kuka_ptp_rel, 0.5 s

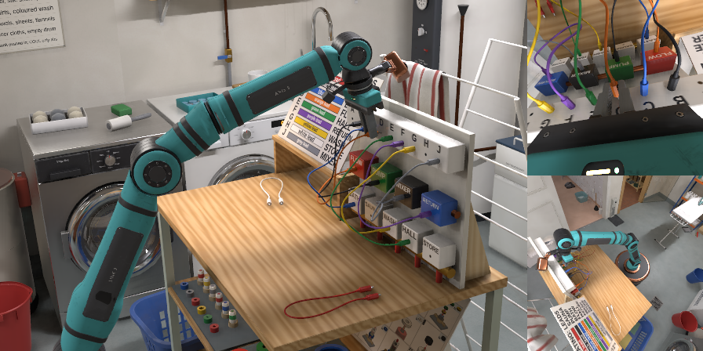R joints 23 21 48 3 96 -12, 813 -297 341, 26 -4 -96, 17 99 0, 13. Camera -379 -1627 932, 50 78 -37, 83 -56 -4

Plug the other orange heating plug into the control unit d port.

PTP_REL {A1 -0.34, A2 2.16, A3 -3.20, A4 -0.23, A5 1.28, A6 0.33}
GRIP(0.0)
